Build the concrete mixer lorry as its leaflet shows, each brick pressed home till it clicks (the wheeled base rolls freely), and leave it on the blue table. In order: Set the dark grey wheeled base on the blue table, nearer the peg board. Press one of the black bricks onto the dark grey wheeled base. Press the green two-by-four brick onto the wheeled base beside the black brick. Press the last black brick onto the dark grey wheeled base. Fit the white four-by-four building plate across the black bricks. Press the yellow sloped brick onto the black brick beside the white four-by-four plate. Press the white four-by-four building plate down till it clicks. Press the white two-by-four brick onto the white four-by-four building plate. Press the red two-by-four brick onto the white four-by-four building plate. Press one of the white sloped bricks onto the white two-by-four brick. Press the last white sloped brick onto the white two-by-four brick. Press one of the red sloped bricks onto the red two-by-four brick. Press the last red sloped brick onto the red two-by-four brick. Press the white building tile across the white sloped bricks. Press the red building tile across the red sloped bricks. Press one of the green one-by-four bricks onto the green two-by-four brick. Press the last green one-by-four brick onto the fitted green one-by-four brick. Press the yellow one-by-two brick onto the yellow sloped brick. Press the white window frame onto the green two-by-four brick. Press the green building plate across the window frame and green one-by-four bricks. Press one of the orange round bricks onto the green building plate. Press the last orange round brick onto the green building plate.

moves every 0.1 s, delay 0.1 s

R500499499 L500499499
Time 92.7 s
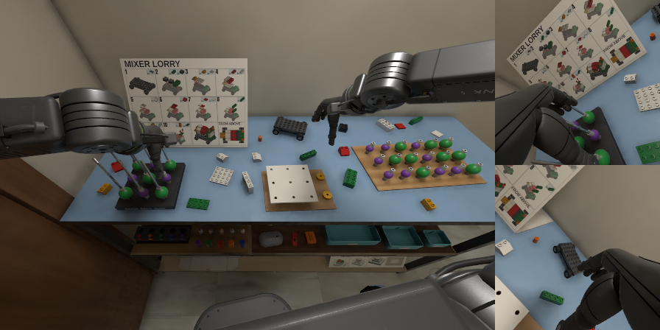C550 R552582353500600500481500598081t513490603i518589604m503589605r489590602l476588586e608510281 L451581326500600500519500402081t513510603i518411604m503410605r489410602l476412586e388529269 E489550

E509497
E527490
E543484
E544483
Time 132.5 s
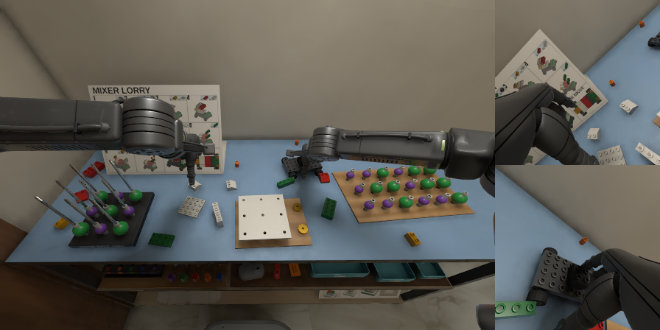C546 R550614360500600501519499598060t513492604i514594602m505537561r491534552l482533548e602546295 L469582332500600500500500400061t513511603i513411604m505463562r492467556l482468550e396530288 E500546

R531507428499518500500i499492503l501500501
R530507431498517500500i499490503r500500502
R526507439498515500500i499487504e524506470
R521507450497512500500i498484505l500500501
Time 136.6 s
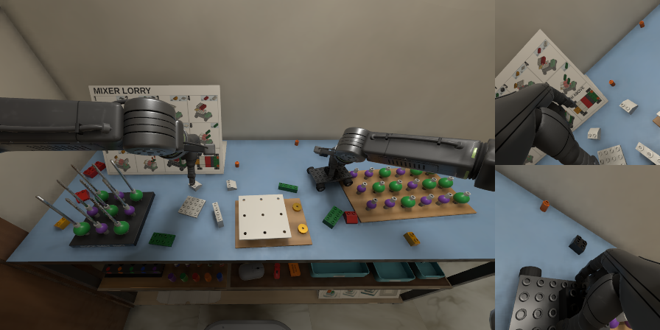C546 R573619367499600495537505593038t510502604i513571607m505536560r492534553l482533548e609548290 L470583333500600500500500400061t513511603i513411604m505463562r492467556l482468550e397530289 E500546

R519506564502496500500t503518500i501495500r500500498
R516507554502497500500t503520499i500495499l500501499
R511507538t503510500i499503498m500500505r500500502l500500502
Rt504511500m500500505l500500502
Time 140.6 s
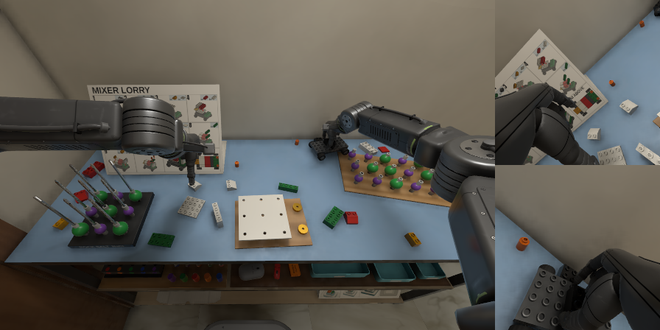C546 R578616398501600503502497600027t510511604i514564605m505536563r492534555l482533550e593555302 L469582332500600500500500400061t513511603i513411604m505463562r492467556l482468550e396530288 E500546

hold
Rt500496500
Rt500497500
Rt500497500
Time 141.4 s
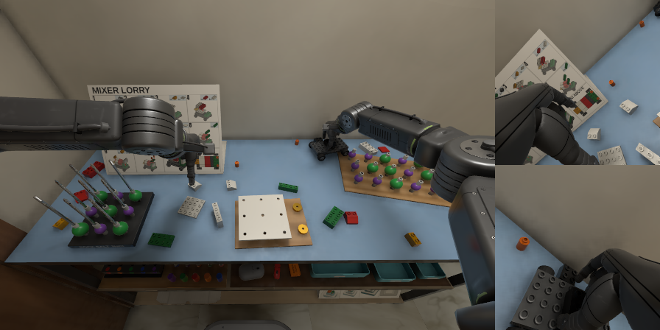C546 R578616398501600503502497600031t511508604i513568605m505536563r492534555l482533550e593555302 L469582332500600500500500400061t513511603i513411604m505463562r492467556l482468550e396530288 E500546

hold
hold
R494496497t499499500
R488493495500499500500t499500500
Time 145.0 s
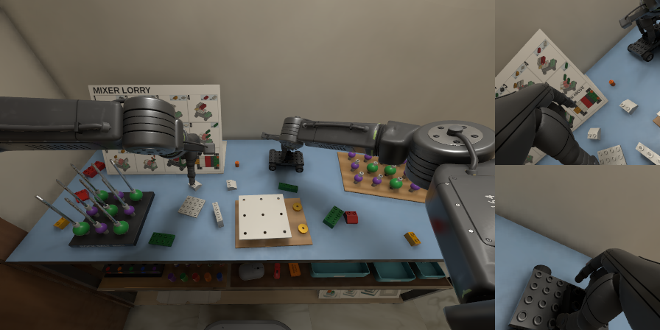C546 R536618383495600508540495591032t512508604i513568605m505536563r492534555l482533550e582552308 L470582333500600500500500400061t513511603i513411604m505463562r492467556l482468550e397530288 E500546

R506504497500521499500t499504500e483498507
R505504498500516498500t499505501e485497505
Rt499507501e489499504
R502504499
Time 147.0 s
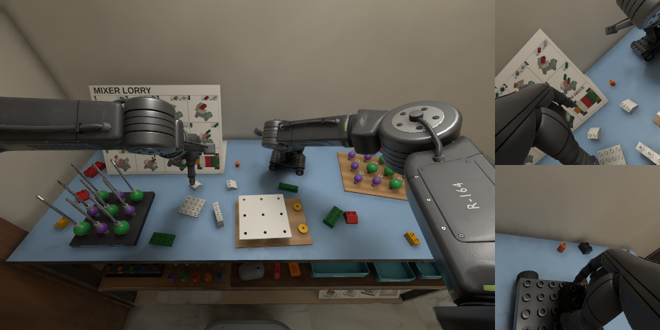C546 R539617381507599515578485561027t509512604i513568605m505536563r492534555l482533550e568546312 L470583333500600500500500400061t513511603i513411604m505463562r492467556l482468550e397530289 E500546

R503504499502510498500t507507501e484499502
Rt508506501
Rt509505500
Rt509504500
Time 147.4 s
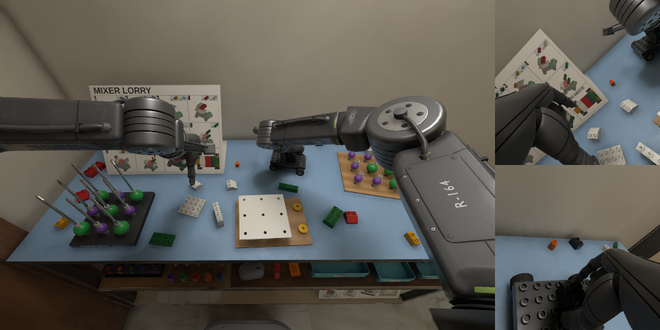C546 R539617380510598516584483551026t509513604i513568605m505536563r492534555l482533550e564545313 L470583333500600500500500400061t513511603i513411604m505463562r492467556l482468550e397530289 E500546

Rt510504500
hold
Rt510504500
hold
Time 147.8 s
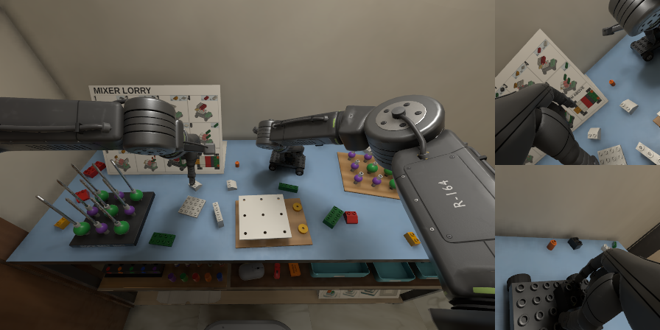C546 R540617380511598516584483551028t511511604i513568605m505536563r492534555l482533550e563545313 L470583333500600500500500400061t513511603i513411604m505463562r492467556l482468550e397530289 E500546

hold
hold
hold
Rt508506501
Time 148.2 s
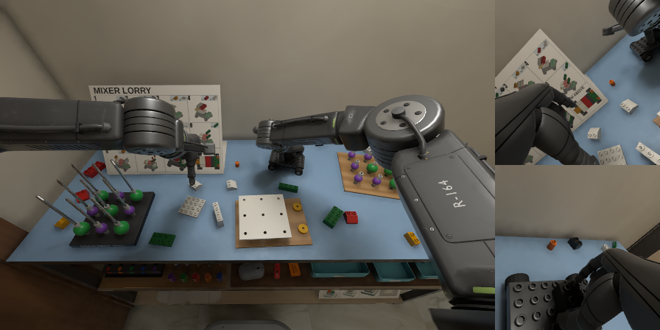C546 R540617380511598516584483551030t513510604i513568605m505536563r492534555l482533550e563545313 L470583333500600500500500400061t513511603i513411604m505463562r492467556l482468550e397530289 E500546

R502503501
R502501499
R502499499t507506500
R501497499
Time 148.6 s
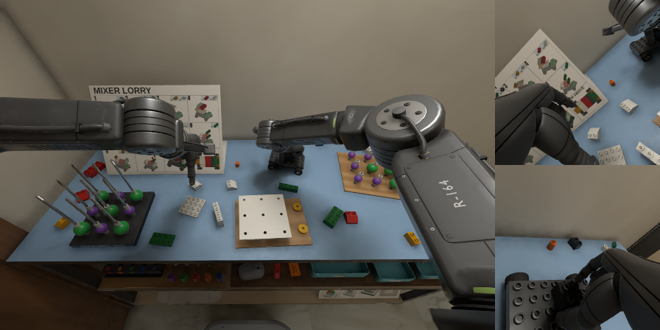C546 R540617380511598516584483551028t516511605i513568605m505536563r492534555l482533550e563544313 L470583333500600500500500400061t513511603i513411604m505463562r492467556l482468550e397530289 E500546

R501494499t502503500e496494500
R501491499e496492500
R500485498t498500500e496487499
R500479498t495497500e498484498
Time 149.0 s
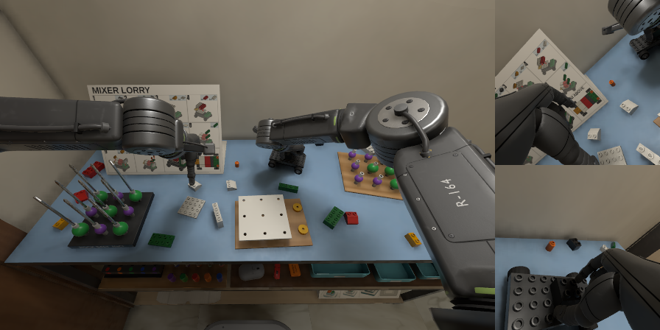C546 R540616379511598516585482550025t519514605i513568605m505536563r492534555l482533550e563543311 L469583332500600500500500400061t513511603i513411604m505463562r492467556l482468550e397530287 E500546

R500480498499497500500t494496499e501484497
R500485499497490500500
R500493500496484500500
R500497500495480501500
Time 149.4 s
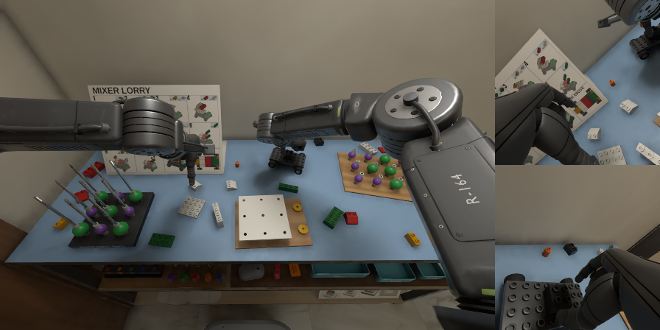C546 R540610379511598516583482553028t514511604i513568605m505536563r492534555l482533550e564537311 L470583332500600500500500400061t513511603i513411604m505463562r492467556l482468550e397530288 E500546

R501499500495479501500
R500499499495479501500
R500499499495478501500
R500500499495478501500
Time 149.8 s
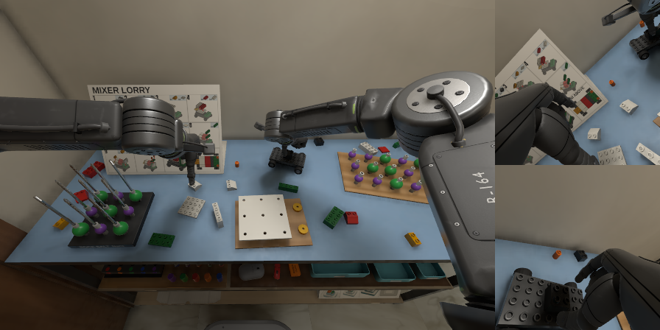C546 R539610379507599512570486570029t513510604i513568605m505536563r492534555l482533550e569535309 L469582332500600500500500400061t513511603i513411604m505463562r492467556l482468550e397530288 E500546

R500500500495478501500
R500500500495478501500e523507495
R500499500495478502500e526513495
R499499500495478502500
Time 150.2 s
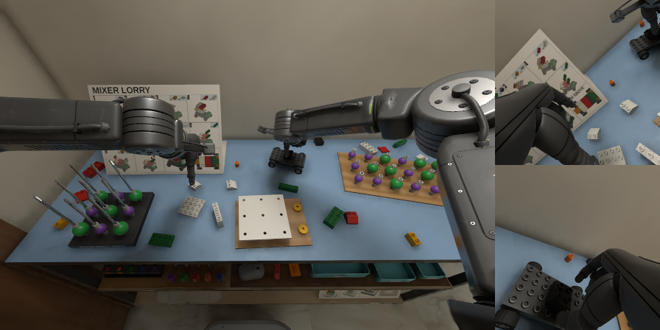C546 R539610379504600508551491585029t513510604i513568605m505536563r492534555l482533550e575535308 L469583332500600500500500400061t513511603i513411604m505463562r492467556l482468550e397530288 E500546

R500500500494478501500
R500499500495478501500
R500500500496482501500
hold
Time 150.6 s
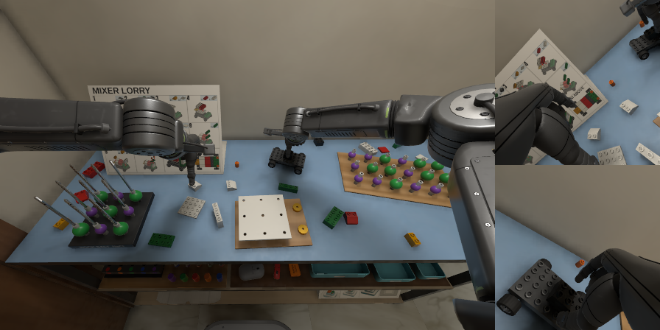C546 R539610379502600503529497596029t513510604i513568605m505536563r492534555l482533550e582538306 L469583332500600500500500400061t513511603i513411604m505463562r492467556l482468550e396530288 E500546

R500499499499494501500
R500499499
hold
hold
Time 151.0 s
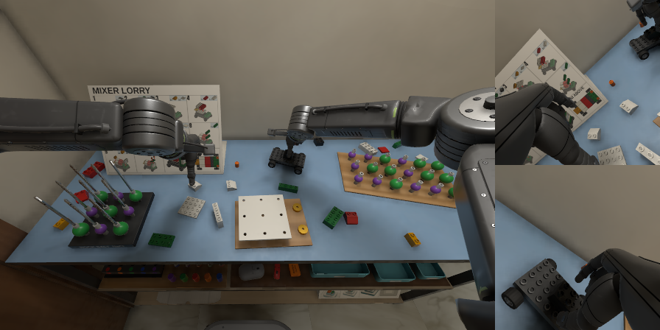C546 R538610379501600501520499598029t513510604i513568605m505536563r492534555l482533550e584538305 L469583332500600500500500400061t513511603i513411604m505463562r492467556l482468550e396530288 E500546

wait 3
R501500499
hold
hold
Rt504501501i500504500m500500501
Rt524513500i501516498m499500512r500499506l500500501
Rt542533489i504534491m498524538r499506527l500500514
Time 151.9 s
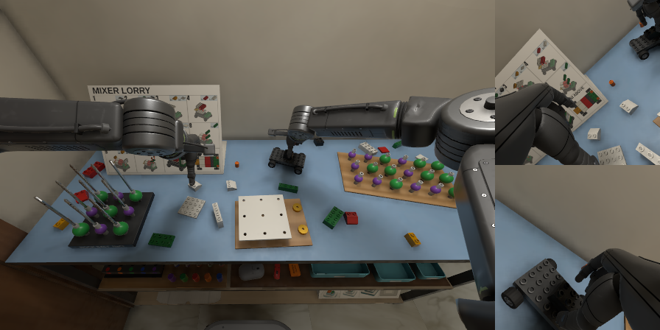C546 R539610379501600501519499598030t515511605i513570605m505536563r492534555l482533550e584538305 L469583332500600500500500400061t513511603i513411604m505463562r492467556l482468550e396530288 E500546

Rt542552474i506541483m498568537r495539545l494518534
Rt520560462i508536478m499586514r494577529l485553531
Rt494551465i506520484m500569490r495579504l482567510
Rt487530479
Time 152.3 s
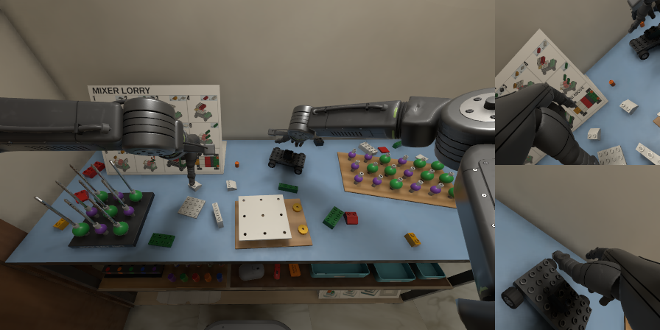C546 R539610379501600501519499598032t562566577i520614588m503607602r487584602l473562588e584538305 L469583332500600500500500400061t513511603i513411604m505463562r492467556l482468550e397530288 E500546

Rt491511492i500500501m500507494
Rt496495505i495483515m500483510r500496502l499504497
Rt494481511i492456524m500442513r502463514l502485508
Rt485470511i494432520m501419485r505427499l510450508
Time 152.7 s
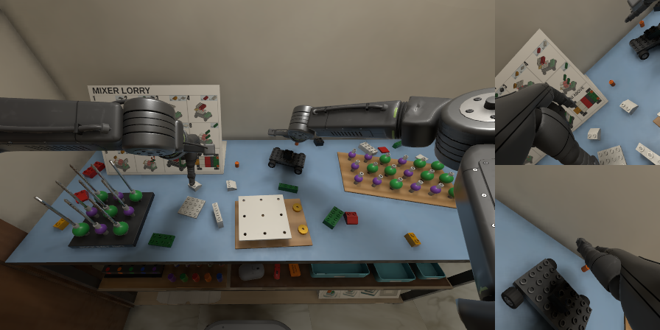C546 R539610379501600501519499598017t549583566i519611591m503614597r486613590l464599576e584538305 L469583332500600500500500400061t513511603i513411604m505463562r492467556l482468550e397530288 E500546

Rt475462502i497441509m502433463r506427468l515437486
Rt477469495m502467463r504453459l513450466
Rt482478494i500486498l509478469
Rt491491497i500496499m500498494
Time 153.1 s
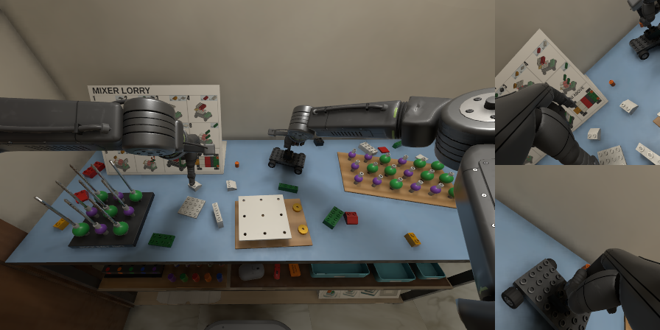C546 R539610379501600501519499598000t525544571i514546606m505537568r492534564l480533561e584538305 L469583332500600500500500400061t513511603i513411604m505463562r492467556l482468550e397530288 E500546

Rt496496498i500497499m500499496r500499494l501500495
R501501501t498498499i500497499r500500496l500501497
R502503505i500497499m500500498
R503505506
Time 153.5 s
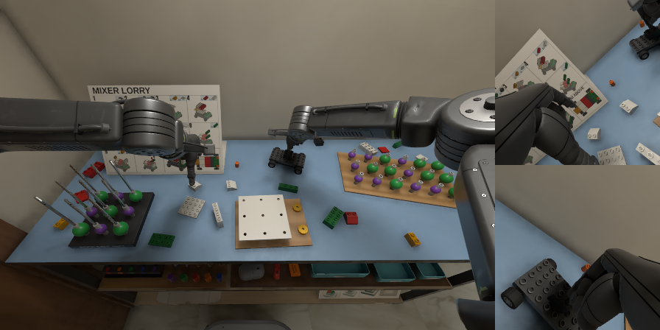C546 R539611379501600501519499598000t518537568i514541605m505536563r492534556l481533551e584538305 L469583332500600500500500400061t513511603i513411604m505463562r492467556l482468550e397530288 E500546

R502506505l500500499
R501507502
R501507500
R501507499
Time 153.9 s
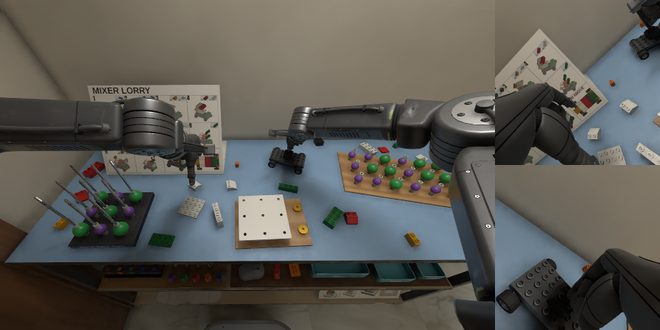C546 R539613381501600500519499598000t518537568i515539604m505536563r492534556l481533550e583540306 L469583332500600500500500400061t513511603i513411604m505463562r492467556l482468550e396530288 E500546

R500506499
R500506499
R500508499
R500510499
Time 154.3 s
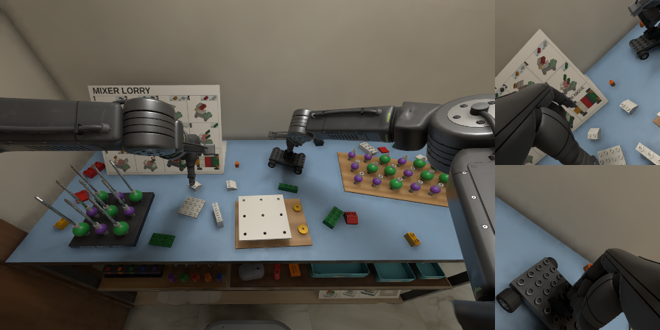C546 R539614381501600501519499598000t518537568i515539604m505536563r492534556l481533550e583541307 L469583332500600500500500400061t513511603i513411604m505463562r492467556l482468550e397530288 E500546

R500511499
R501513499
R501515498
R501516498
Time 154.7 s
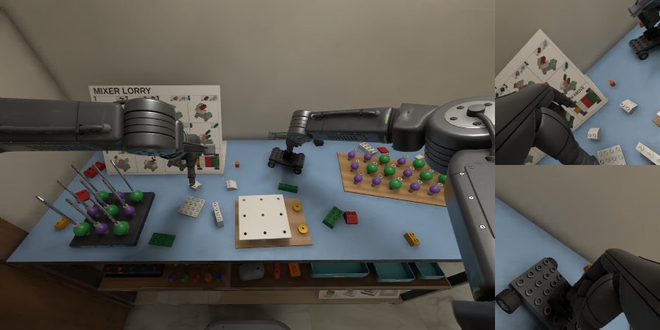C546 R539614382501600502519498598000t518537568i515537603m505536563r492534556l481533550e583542307 L470583333500600500500500400061t513511603i513411604m505463562r492467556l482468550e397530289 E500546

hold
R501513497498500499500
R501509497i499505502
R501506497
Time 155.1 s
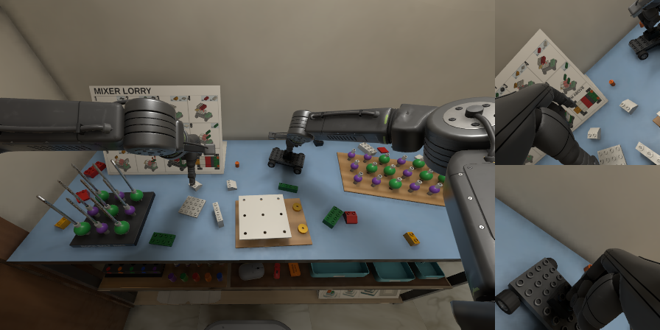C545 R539614383500600502519498598000t518536568i515536603m505536563r492534556l481533550e583542308 L470583333500600500500500400061t513511603i513411604m505463562r492467556l482468550e397530289 E500546

R501504497i499506502
R501503498i499507502
R500501498i499507502
hold
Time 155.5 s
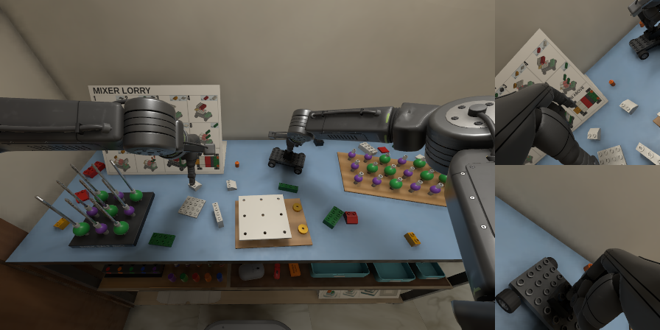C546 R539614382501600501520499598000t518537568i515537604m505536563r492534556l481533550e583542307 L470583333500600500500500400061t513511603i513411604m505463562r492467556l482468550e397530288 E500546

R500500498i499507502
R500498498i499507502
R501495499i499508502
R501490499i499508502
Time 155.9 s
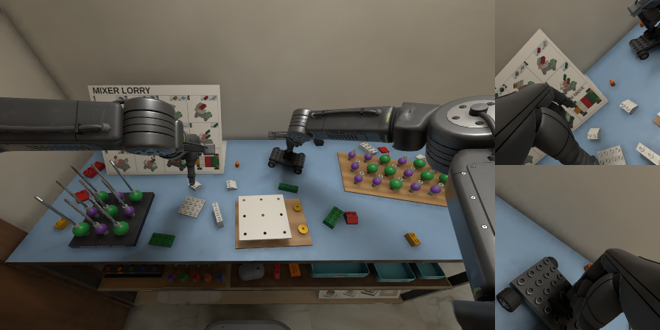C546 R539614381501600500519500598000t518537568i515539604m505536563r492534556l481533550e583542306 L469583332500600500500500400061t513511603i513411604m505463562r492467556l482468550e397530288 E500546

R500484499i499504501
R500479499
R500477499i500499500e499487498
R500480499i500499500
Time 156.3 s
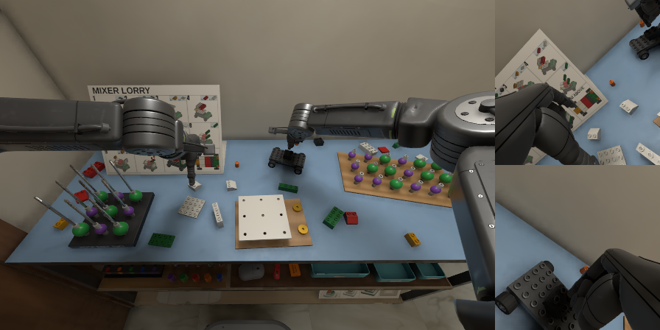C546 R539610381501600500519499598000t518537568i514542605m505536563r492534556l481533550e584540306 L469583332500600500500500400061t513511603i513411604m505463562r492467556l482468550e396530288 E500546

Ri500499500
hold
hold
hold
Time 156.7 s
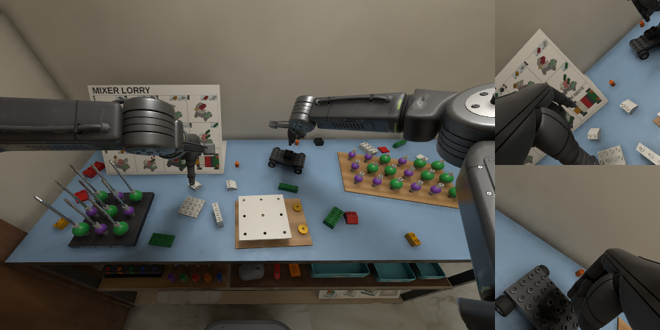C546 R539605381501600500519500598000t518537568i514540605m505536563r492534556l481533550e584537305 L469583332500600500500500400061t513511603i513411604m505463562r492467556l482468550e397530288 E500546

hold
Rt500500502i500502501
Rt499499514i498514503
Rt497484532i498532503
Rt496465534i498538500l501500500
Rt496455522i500537496
Rt498467507
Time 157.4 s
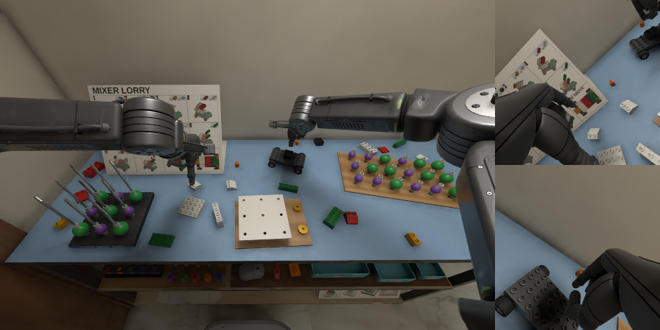C546 R539605381501600500519500598013t515525597i512566608m505536563r492534556l481533550e584536305 L469583332500600500500500400061t513511603i513411604m505463562r492467556l482468550e396530288 E500546

Rt499482499
Rt500493499
Rt500496499
hold
R501499499
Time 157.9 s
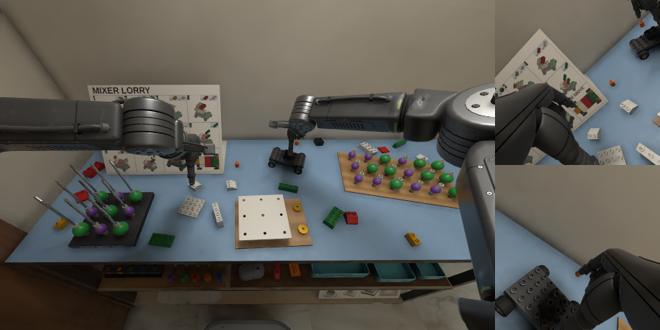C546 R539605381501600500519500598058t513490603i513586605m505536563r492534556l482533550e584536305 L469583332500600500500500400061t513511603i513411604m505463562r492467556l482468550e397530288 E500546

R514499493500495500500
R533498486500488500500
R550497479500482501500
R560497475500479501500e558502463
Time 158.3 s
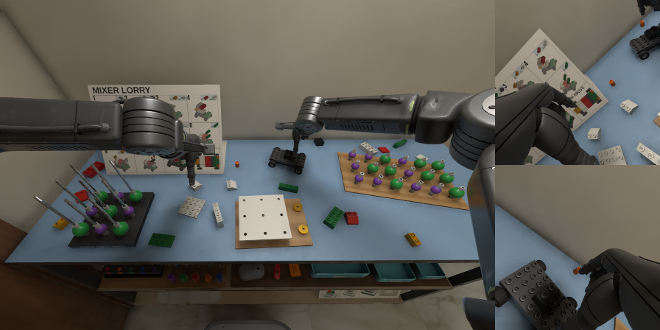C546 R545605379502600500513500599059t513489603i513586605m505536563r492534556l482533550e588536303 L470583332500600500500500400061t513511603i513411604m505463562r492467556l482468550e397530287 E500546

R563497473500478501500e557504458
R563497473500478501500e554510455
R563498473499477500500e549515454
R563497474500477500500
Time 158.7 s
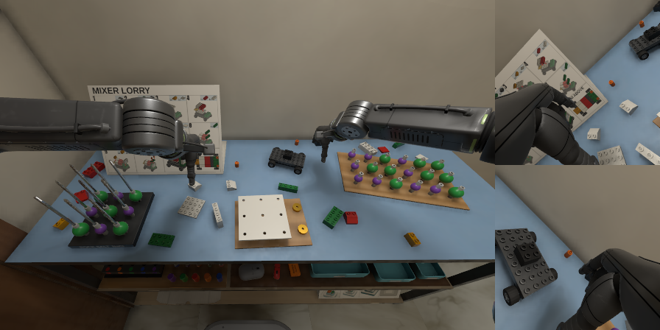C546 R563604372500600501490499599059t513489603i513586605m505536563r492534556l482533550e606537291 L469583332500600500500500400061t513511603i513411604m505463562r492467556l482468550e396530288 E500546

R564497474500477500500
R564497474500477500500
R561497474500478500500
R558497475500478500500
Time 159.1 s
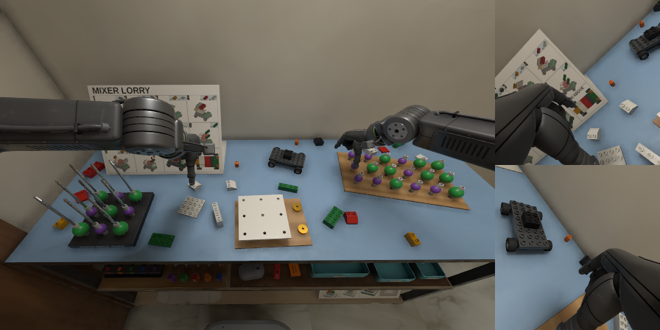C546 R583604364500600500466500594059t513489603i513586605m505536563r492534556l482533550e618543276 L469583332500600500500500400061t513511603i513411604m505463562r492467556l482468550e396530288 E500546

R551497478500481500500
R543497482500484500500
R529498487500489500500
R516499492
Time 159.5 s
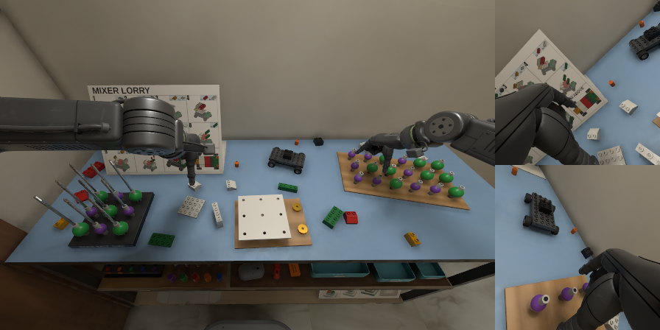C546 R599603358500600500448499585059t513489603i513586605m505536563r492534556l482533550e624547267 L469583333500600500500500400061t513511603i513411604m505463562r492467556l482468550e396530288 E500546

hold
hold
R500499499
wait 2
B500499501
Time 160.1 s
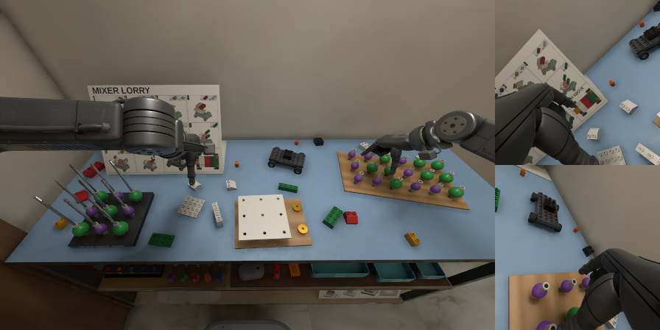C546 R602603356500600500445500583059t513489603i513586605m505536563r492534556l482533550e625548265 L469583333500600500500500400061t513511603i513411604m505463562r492467556l482468550e396530288 E500546

B499491507
B498479518
B496464531
B495453541
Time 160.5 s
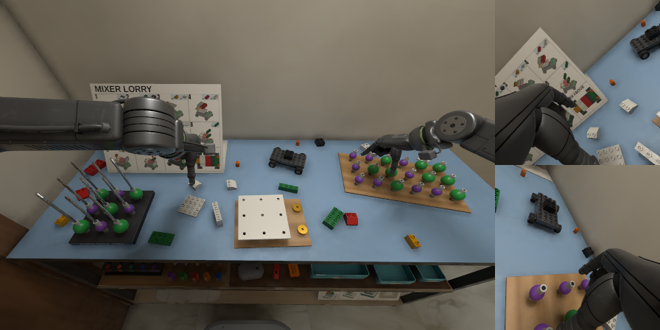C546 R602602356500600500445500583059t513489603i513586605m505536563r492534556l482533550e627548266 L470583332500600500500500400061t513511603i513411604m505463562r492467556l482468550e398530287 E500546

B495445547
B495442549
B495444549
B496450544
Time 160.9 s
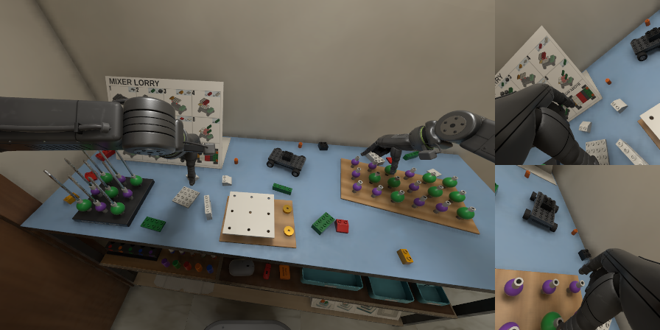C546 R602603357500600500445500583059t513489603i513586605m505536563r492534556l482533550e625548266 L469582333500600500500500400061t513511603i513411604m505463562r492467556l482468550e396530288 E500546

B497459536
B497471525
B498485512
B497491508
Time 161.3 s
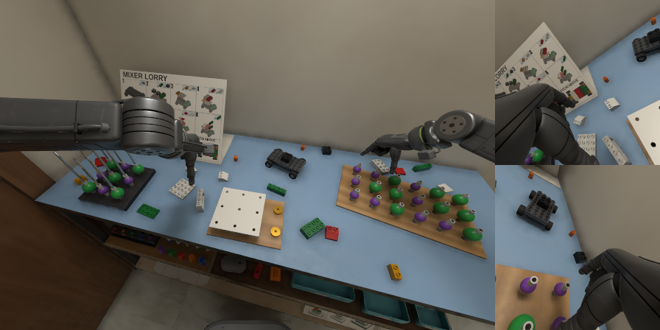C546 R601603357500600500445500583059t513489603i513586605m505536563r492534556l482533550e623548265 L469583333500600500500500400061t513511603i513411604m505463562r492467556l482468550e395530288 E500546

B493484516
B488470529
B484456540
B481448548
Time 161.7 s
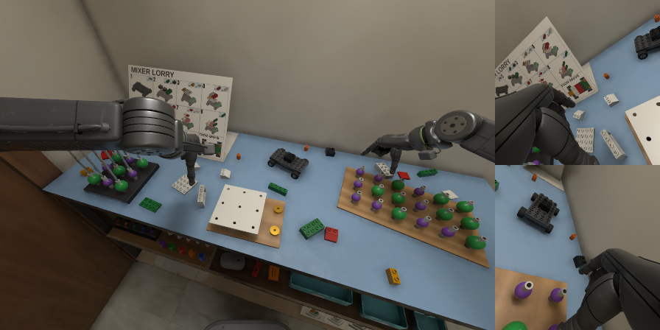C546 R603602356501600500445500583059t513489603i513586605m505536563r492534556l482533550e627548264 L470583332501600500500500400061t513511603i513411604m505463562r492467556l482468550e399530287 E500546

B479444552
B480445551
B482450546
B485460538
